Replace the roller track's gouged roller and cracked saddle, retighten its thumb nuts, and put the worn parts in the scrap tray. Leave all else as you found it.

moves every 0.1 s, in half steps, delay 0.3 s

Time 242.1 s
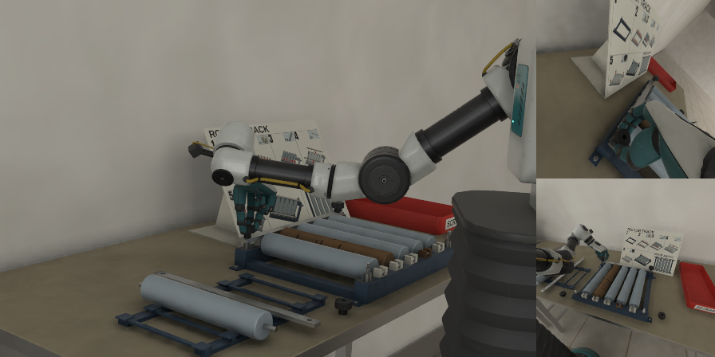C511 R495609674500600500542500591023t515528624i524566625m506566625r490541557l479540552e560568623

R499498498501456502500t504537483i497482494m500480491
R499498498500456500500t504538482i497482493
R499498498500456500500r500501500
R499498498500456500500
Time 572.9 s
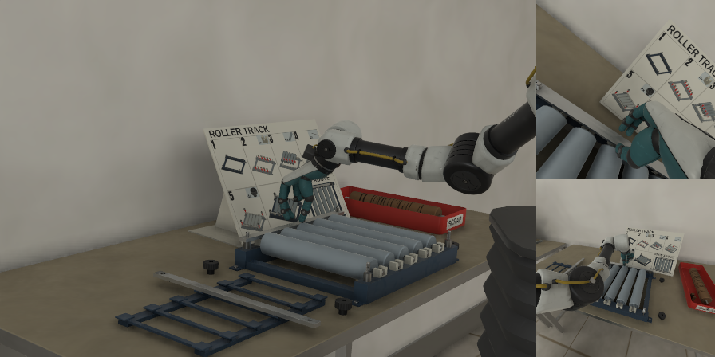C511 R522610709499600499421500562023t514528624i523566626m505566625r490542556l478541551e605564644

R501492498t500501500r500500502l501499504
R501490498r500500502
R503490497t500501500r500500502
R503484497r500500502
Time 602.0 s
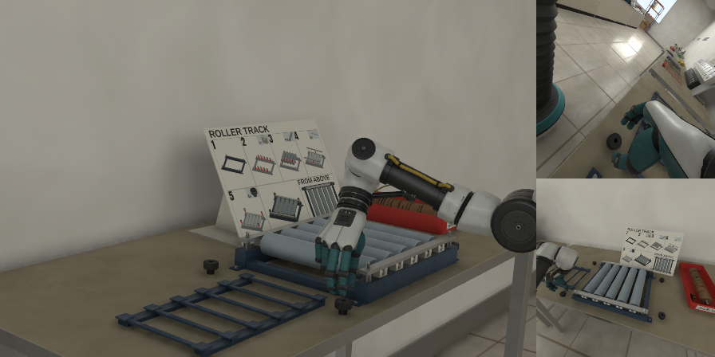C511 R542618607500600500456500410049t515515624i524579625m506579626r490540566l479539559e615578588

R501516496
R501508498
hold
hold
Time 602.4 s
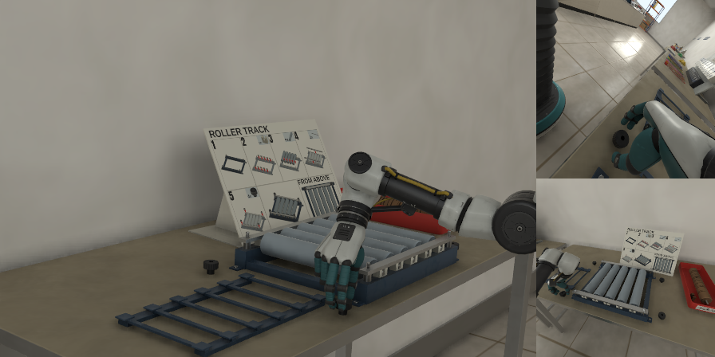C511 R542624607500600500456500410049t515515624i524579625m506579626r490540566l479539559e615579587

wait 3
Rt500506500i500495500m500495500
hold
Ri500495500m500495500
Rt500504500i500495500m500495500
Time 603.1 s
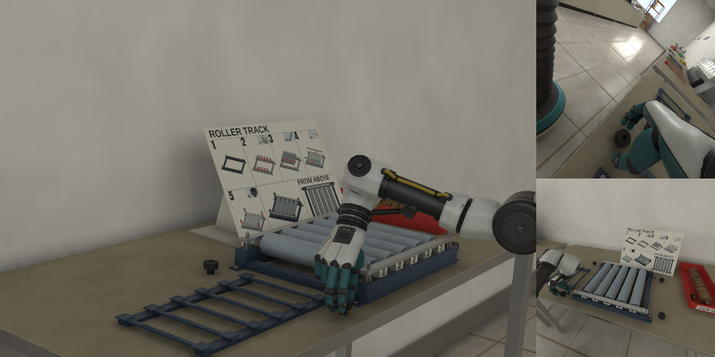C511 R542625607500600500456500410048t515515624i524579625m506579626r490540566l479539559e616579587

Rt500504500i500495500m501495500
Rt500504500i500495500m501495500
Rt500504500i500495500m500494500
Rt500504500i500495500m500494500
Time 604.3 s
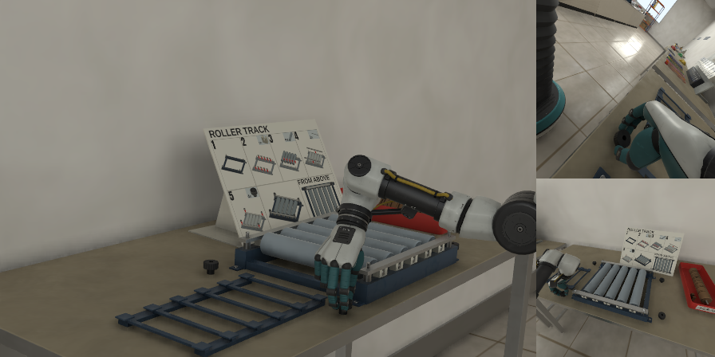C511 R542625607500600500456500410024t515526624i523565625m506565625r490540564l479539558e616579587

Ri499490497r500500497l500500498
Rt501519494r500501497l500501498
R501490498
R501478498r500501497l500501498
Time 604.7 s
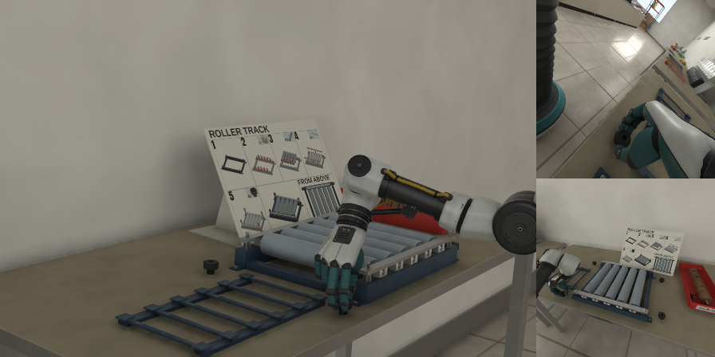C511 R542625607500600500456500410023t515527624i524565625m506565625r490540561l479539555e616579587

R499460498
R499442498
R502432499r500501499l500501499
R507430504
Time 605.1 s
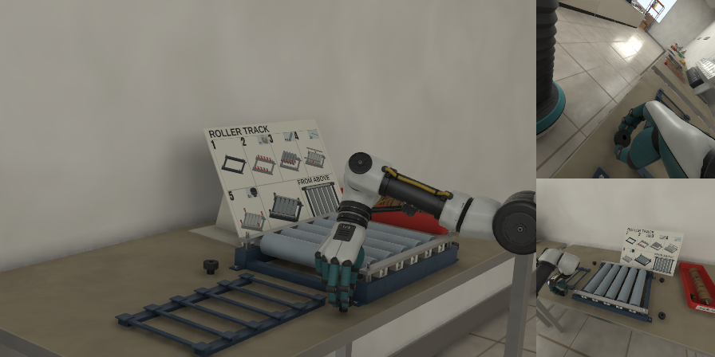C511 R542623607500600500456500410023t515527624i524565625m506565625r490541558l479540552e616579587

R512434513
R517438524
R523446533
R527458538
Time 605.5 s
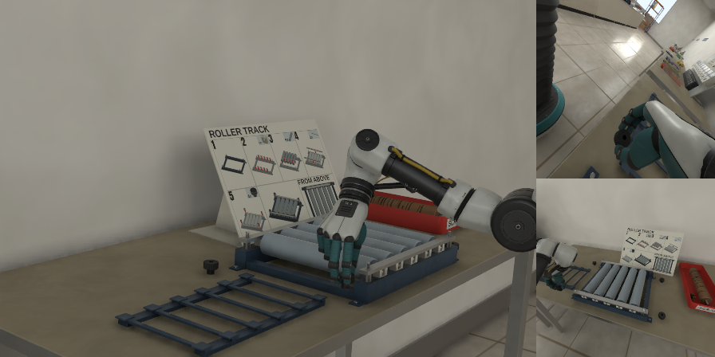C511 R543611608500600500456500410023t515527624i524565625m506565625r490542557l478541551e615578589

R533470545
R536484550
R539492552
R536500550
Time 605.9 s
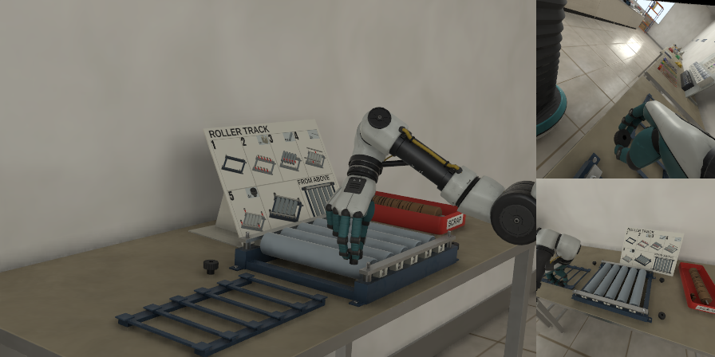C511 R547602615500600500456500410023t515527624i524565625m506565625r490542556l478542551e617576595

R527506540
R516516523
R508516506
hold
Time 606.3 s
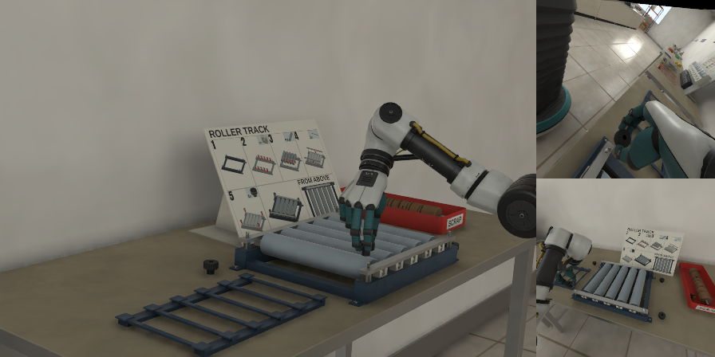C511 R554602625500600500456500410023t515527624i524565625m506565625r490542556l478542551e623575603

R501500498
hold
hold
hold
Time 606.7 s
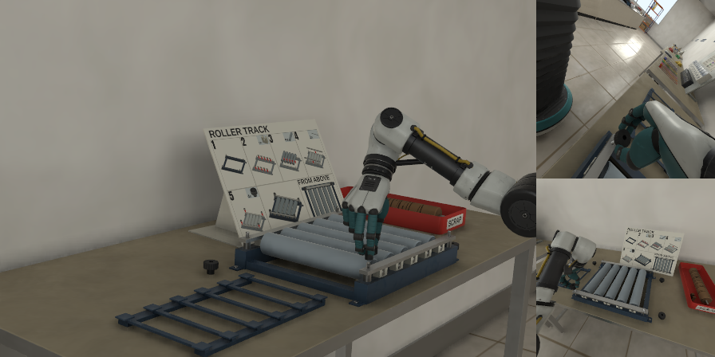C511 R555604627500600500456500410023t515527624i524565625m506565625r490542556l478542551e625575605

R501500498
R501504498
R501506498
R501504498
R501504498
R501504498
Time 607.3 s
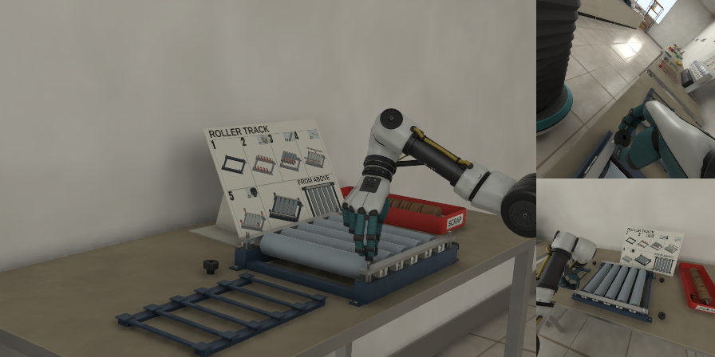C511 R555605627500600500456500410023t515527624i524565625m506565625r490542556l478542551e625575605

R501504498
R501502498
R501502498
hold
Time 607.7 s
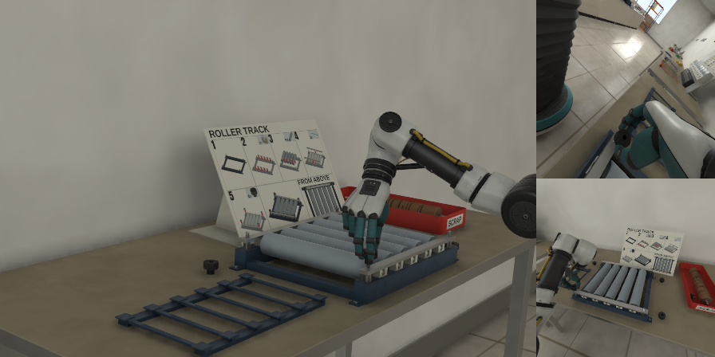C511 R555607627500600500456500410023t515527624i524565625m506565625r490542556l478542551e625575605

R502500499
hold
hold
R501496498
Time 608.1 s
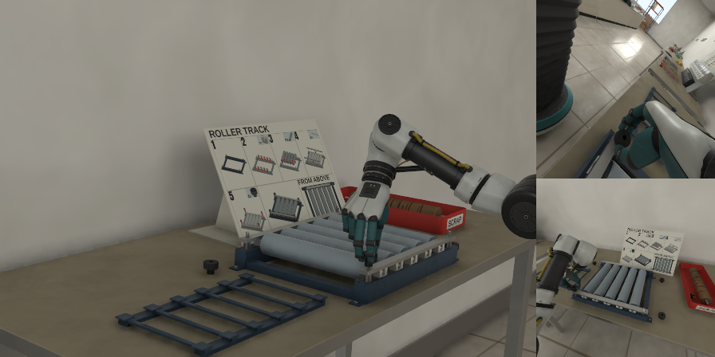C511 R555608627500600500456500410023t515527624i524565625m506565625r490542556l478542551e625575605

hold
hold
R501498498t501526491i497486495m500486494r500501499
R499500498t502528490i497485495m500485493
hold
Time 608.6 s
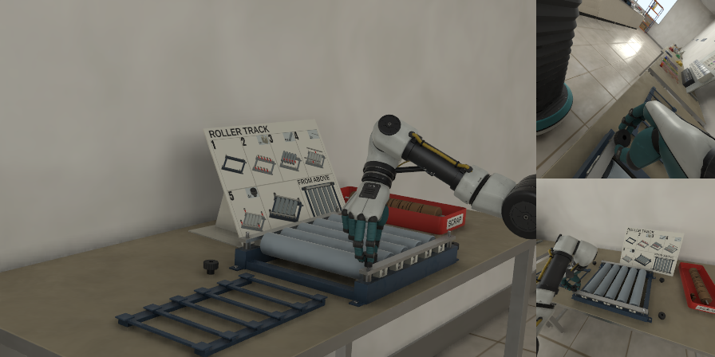C511 R555608627500600500456500410023t515527624i524565625m506565625r490542556l478542551e625575605

hold
Rt503530489i498485495m499484494
Rt503534487i498483494m499483493
Rt504537484i497481493m499481491
R501498498500506500500t505539482i497480492m499480490
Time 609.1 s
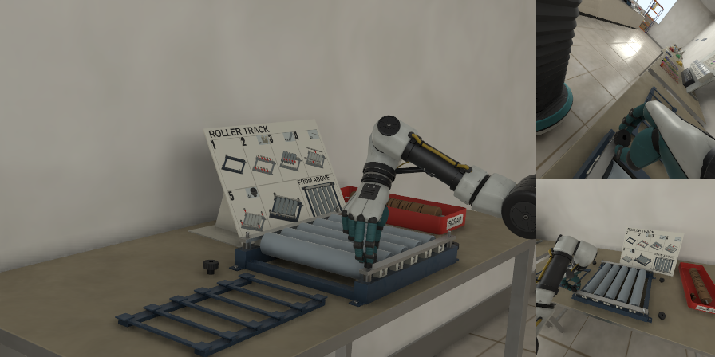C511 R555608627500600500456500410023t515527624i524564625m506565625r490543556l478542551e625575605

R501498498500518500500
R501498498500534500500
R501498498500550500500
R501498498500560500500
R501500498500564500500
R501500498502566499500
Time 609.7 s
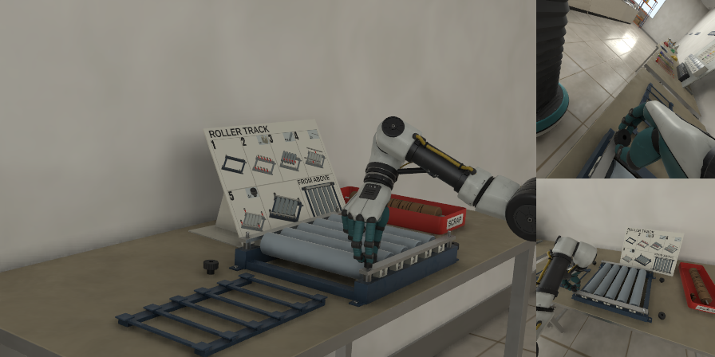C511 R555608627500600500447500415022t515528624i524564625m506565625r490543556l478542551e628577605

R501498498502566499500
R499498498500566500500
R501500498500566500500
R501500498500566500500t504535485i497481493m500481491
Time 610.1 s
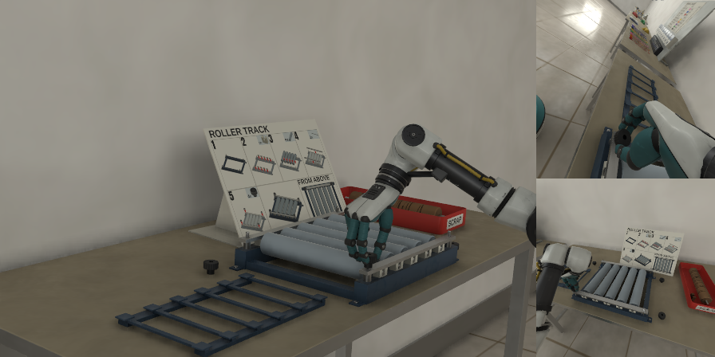C511 R555609627500600500418500443022t515528624i524564625m506565625r490543556l478542551e637582602

R501500498502566499500t503531488i497483494m500483493
R501500498502564499500t504535485i496481493m499481491
R501500496502564499500t505538482i496479492m498479490
R501500498499564498500
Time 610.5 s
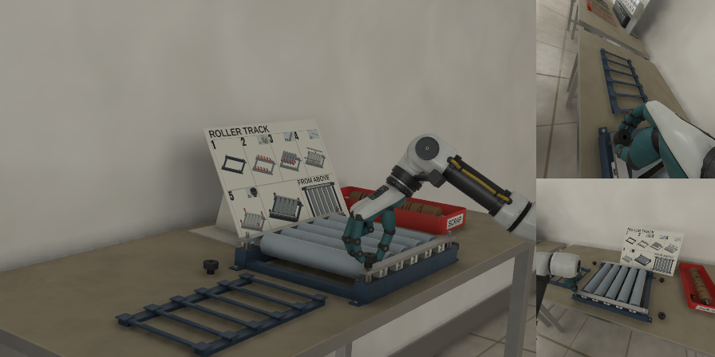C511 R555608627500600499401500483022t515528624i524564625m506565625r490543556l478542551e642588595

R501500498499566498500
R501500498501564498500t506538483
R501500498501564498500t506534485i496481493m499481491
R501500498501564498500t506538483i495479492m499479490
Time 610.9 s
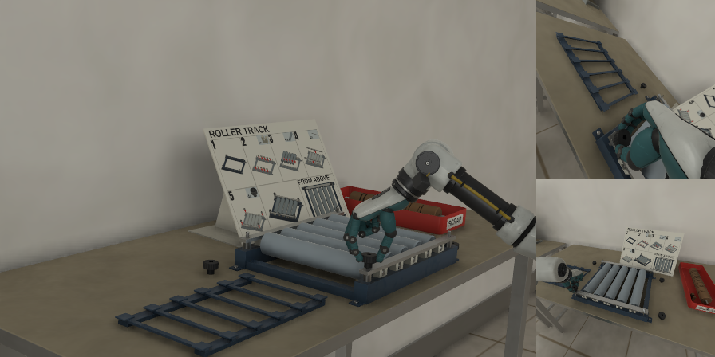C511 R555608627499600500403499525022t514528624i525564625m506565625r490543556l478542551e640592583

R501500498500566500500
R501500498502566499500
R501500498501564498500
R501500498501558498500
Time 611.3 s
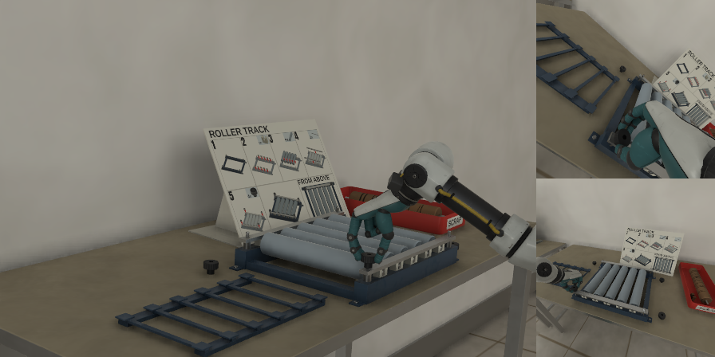C511 R555609627500600500422500563022t515528624i525564625m506565625r490543556l478542551e634592571

R501500498499546498500
R501500498499532498500
hold
hold
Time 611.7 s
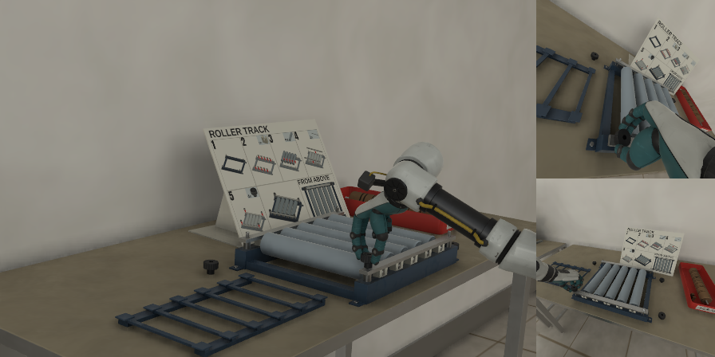C511 R555609627500600500455500589022t515528624i523565625m506565625r490543556l478542551e628590564

R501500498500500500500
hold
hold
Rt503530488i498484494m500485493
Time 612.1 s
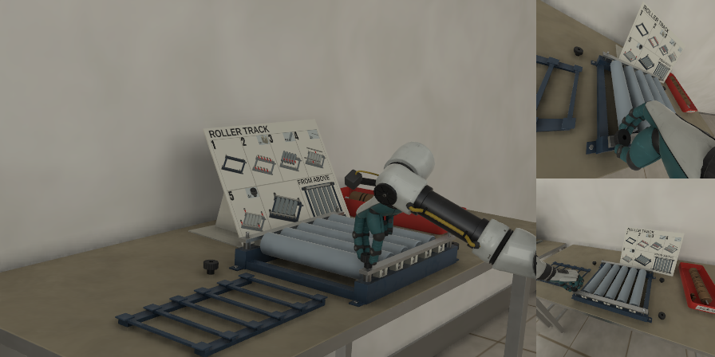C511 R555609627500600500468500595022t515527624i523565625m506565625r490543556l478542551e625589563

Rt501511497i499494498m500494498
Rt500499500i500501500m500501500
R501498498t500497500i499503500m500503500
Rt500496500i499505500m500505500
R501498498t500488500i500513500m500513500r500498504l500499501
Rt500490500i500513500m500511500r500499504l501498505
Rt500494500i501506500m500506500r500498507l500499504
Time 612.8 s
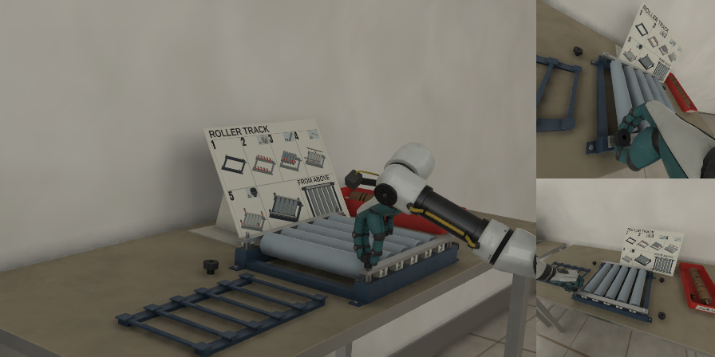C511 R555609627500600500468500595028t516524624i523568625m506567625r490543556l478542551e625589562

Rl500499503
Rt500501500r500499505l500500502
R499496498500496500500i500499500r500500502
R501496498500484500500r500500502l500500502
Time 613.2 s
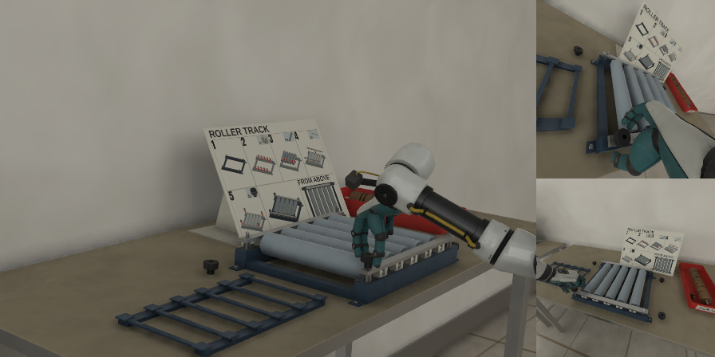C511 R555609627500600500468500595049t515515624i524579625m506578625r490541562l478540555e626589562

R501498498500470500500
R501498498500448500500l500500502
R501496498500432500500l501499502
R501494498500422500500
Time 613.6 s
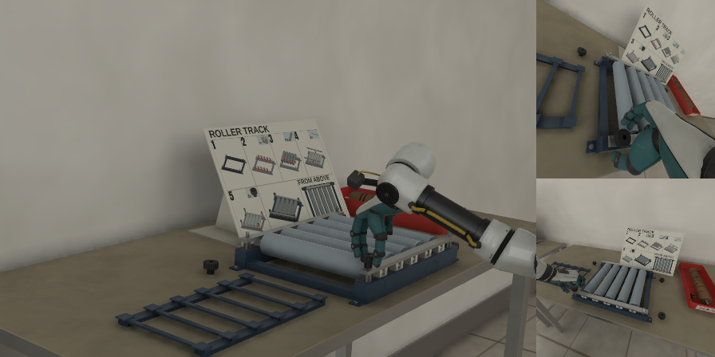C511 R555609627500600500462500593047t515516624i524578625m506578625r490540565l478540557e626589563

R501496498500420500500
R499496498501418502500
R499496498501420502500
R501496498498418501500
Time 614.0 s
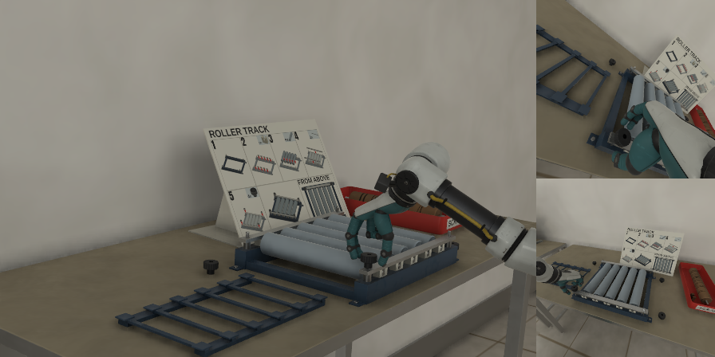C511 R555609627501600500426501568047t515516624i524578625m506578625r490540566l479539560e632592568

R501496498498420501500
R501496498498420501500
R499496496498420501500
R499496498498420501500
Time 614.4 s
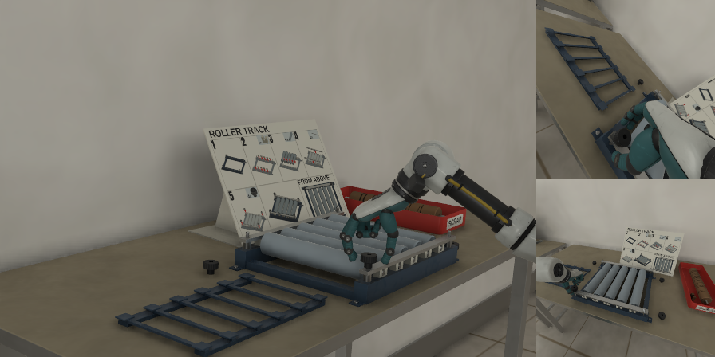C511 R555609627501600500402500521047t515516624i524578625m506578625r490540566l479539560e640592582

R499496498498418501500
R500498500498420501500
R499496498500420500500
R501496498500420500500
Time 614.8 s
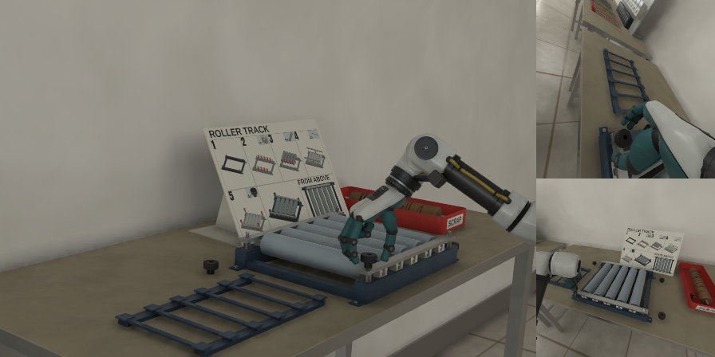C511 R555609627500600500405500468047t515516624i524578625m506578625r490540566l479539560e641587596

R499494498500422500500
R499496498498434501500
R499496498500450500500
R501496498500472500500
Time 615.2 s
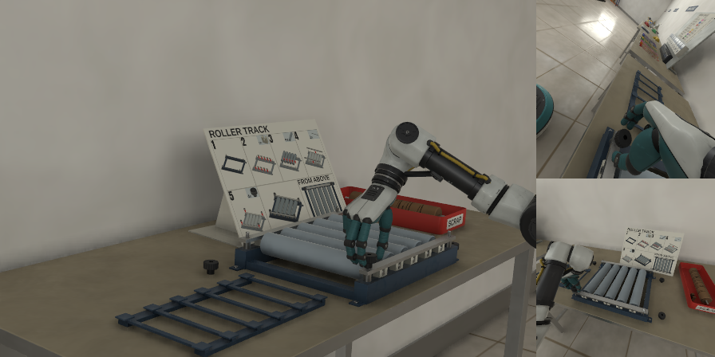C511 R555609627500600500434500425047t515516624i524578625m506578625r490540566l479539560e633580603

hold
R503496497
hold
hold
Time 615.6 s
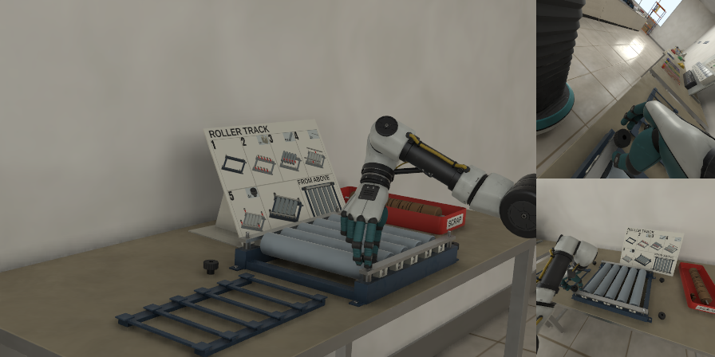C511 R555609627500600500459500409047t515516624i524578625m506578625r490540566l479539560e624575605

Rt500505500i500495500m500495500
hold
Ri500495500m500495500
Rt500503500i500495500m500495500
Rt500503500i500495500m500495500
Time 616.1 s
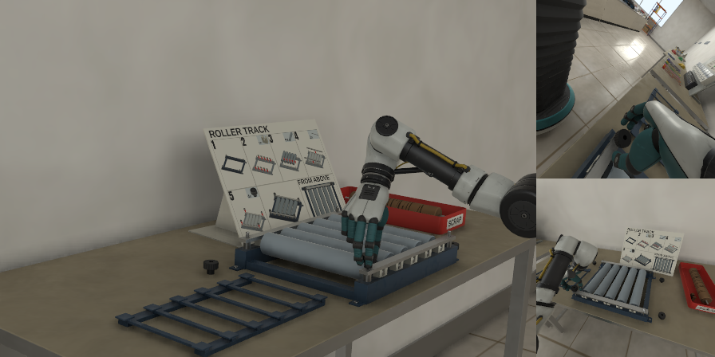C511 R555609627500600500459500409045t515517624i524577625m506577625r490540566l479539560e624575605

Rt499503500i500495500m500495500
Rt499504500i500495500m500495500
Rt500504500i500495500m500495500
Rt500504500i500499500m501500500
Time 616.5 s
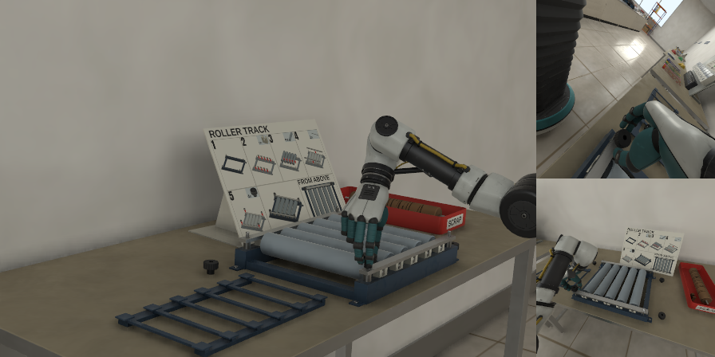C511 R555609627500600500459500409033t516522624i524570625m506570625r490540566l479539560e624575605

Rt501507499i499496499m500497499
Rt502523493i498489496m499489495r500500498l500501498
Rt504536485i497481493m499482492r500500497l501500497
Rt505539483i497480493m499481491l501500497
Rt505539483i497479492m499480491r500500497l501500497
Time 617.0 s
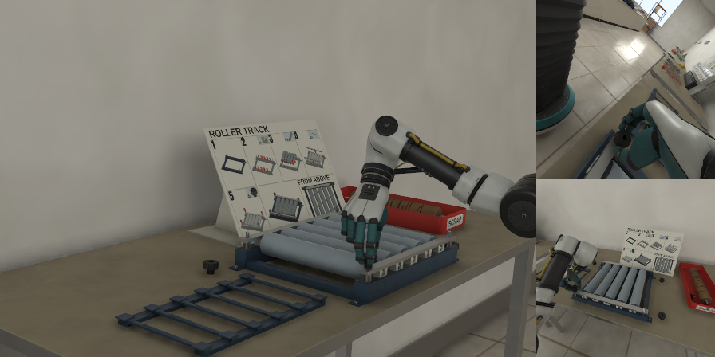C511 R555609627500600500459500409027t515525624i524566626m507567625r490540566l479539560e624575605

Rt505538483r500500497
Rl500500498
Rr499500497l500500498
R501496498500502500500
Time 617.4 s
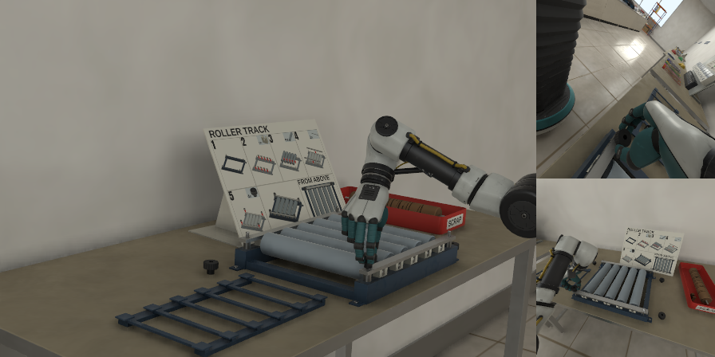C511 R555609627500600500459500409023t515527624i524565625m506565625r491540563l480539556e624575605

R501496498500512500500r500501497l500501498
R501496498500526500500
R501498498500544500500
R501496498500556500500i497479492r499501499l500501499
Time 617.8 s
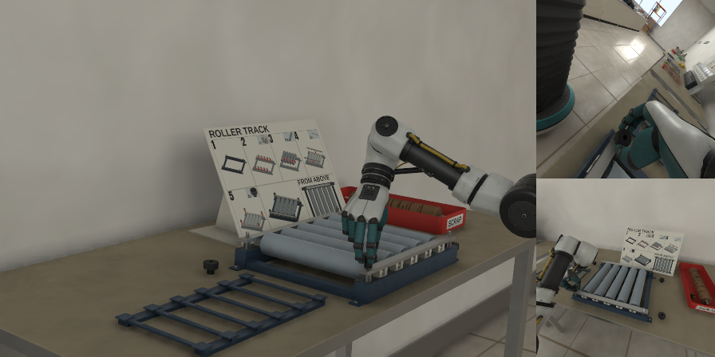C511 R555609627500600500458500409022t515527624i524565625m505565625r490540559l479539553e624575605

R501496498500564500500
R501498498500566500500
R501498498502566499500m500480491r500501499l500501499
R501498496502564501500
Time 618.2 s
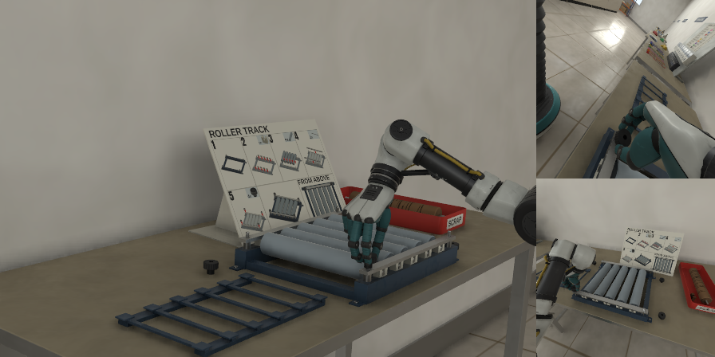C511 R555609627500600500434500425022t515527624i524565625m505565625r490541557l479541552e631579604

R501498496502566499500
R501498496500566500500
R499498498500566500500
R501498498500566500500
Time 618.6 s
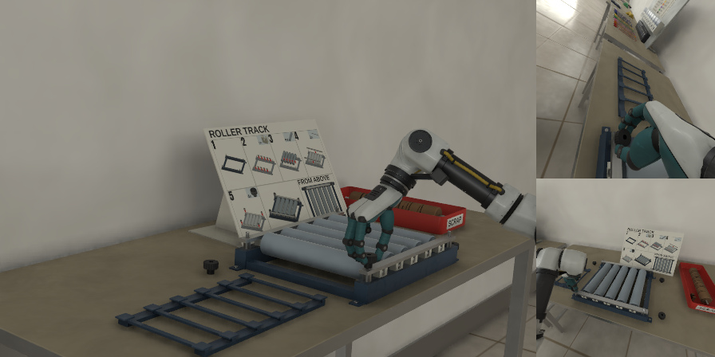C511 R555609627500600500408500460022t515527624i525565625m507565625r490542556l478542551e639584600

R501498498502566499500
R501498498502566499500
R501498498502566499500
R501498498500566500500
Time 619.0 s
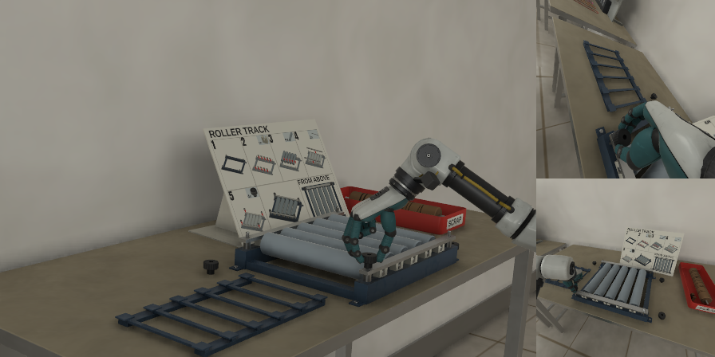C511 R555609627500600499400500503022t515527624i525565625m507566625r490542556l478542551e642589591

R501498498499566498500
R501498498499566498500
R501498498501564498500
R501498498502564499500
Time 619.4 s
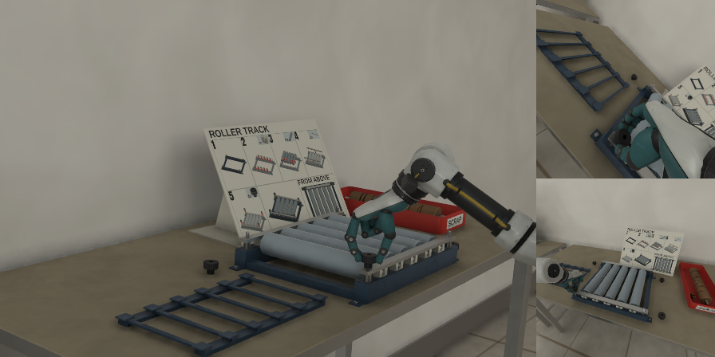C511 R555609627499600500411500545022t515527624i525565625m507565625r490542556l478542551e639592579

R501498498502564499500
R501498498502564499500
R501498498501554498500
R501498498499540498500
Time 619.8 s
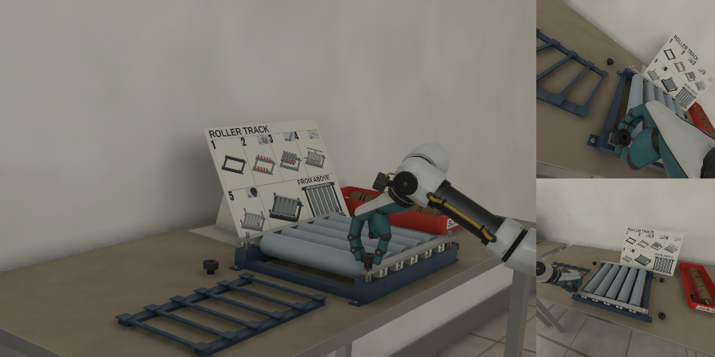C511 R555609627500600500438500578022t515527624i525564625m507565625r490542556l478542551e632592568

R501498498500522500500
hold
hold
hold
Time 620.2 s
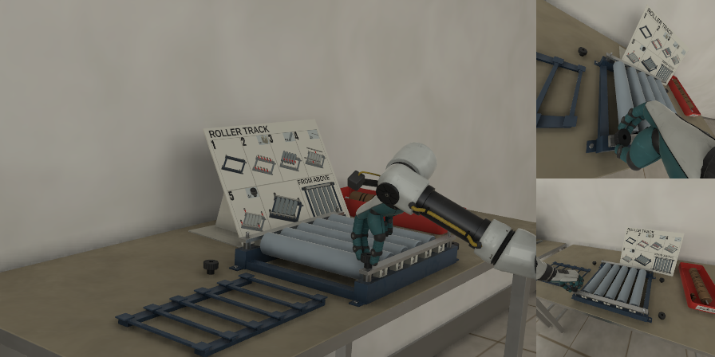C511 R555609627500600500466500594022t515527624i525564625m507565625r490542556l478542551e626589563

Rt503521494i497489497m499489496
Rt500499500i500499500m500499500
Rt500498500i500502500m500502500
R501498498t499496500i500504500m500504500
Rt500491500i500510500m500510500r500499502l500499501
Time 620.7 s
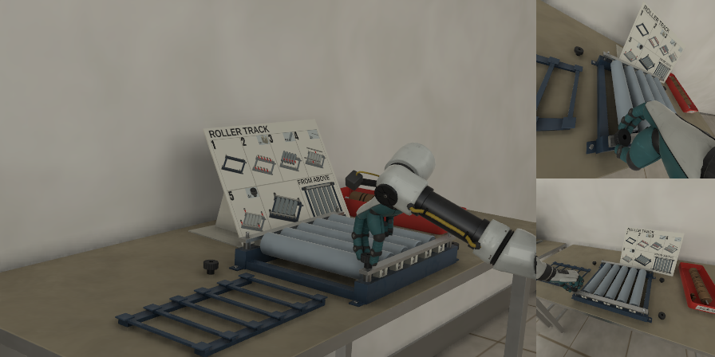C511 R555609627500600500468500595023t515527624i525565625m507566625r490542556l478542551e626589562

Rt500489500i499513500m500513500r500497503l501497503
Rt500493500i499509500m500508500r500499506l500499504
Rt500498500i499503500m500502500r500500504l500499503
Ri499499500r500499503l500501504
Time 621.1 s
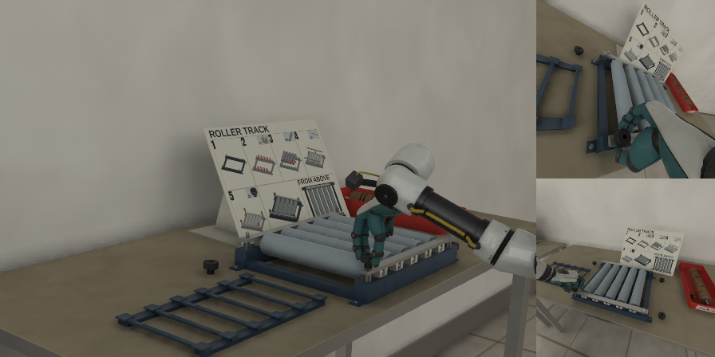C511 R555609627500600500468500595038t515520624i525573625m507573625r490541557l478541551e626589562

Rr500500502l501499504
R501496498500492500500r500500502l501499504
R501496498500478500500r500500502
R501496498500458500500r500500502
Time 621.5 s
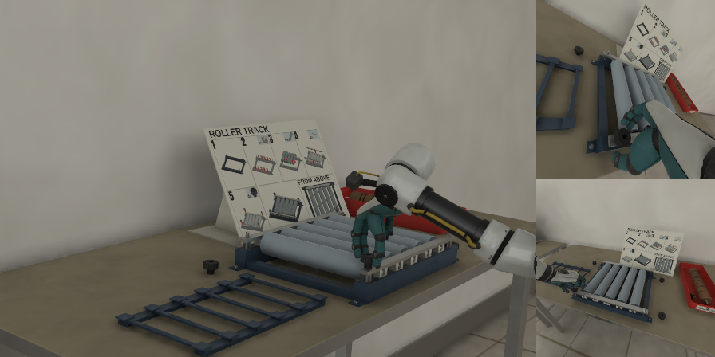C511 R555609627500600500468500595047t515515624i524578625m507578625r490539562l478540556e626589562

R499496498500438500500r500500502
R499496498500426500500
R501496498500422500500
R501496498501420502500
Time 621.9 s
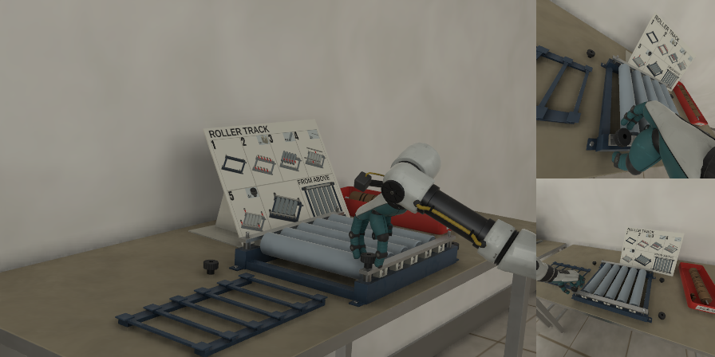C511 R555609627500600500451500587047t515516624i524578625m507578625r490540565l479539559e628590564

R501496498501420502500
R499496498498420501500
R499496498498418501500
R499496498498420501500
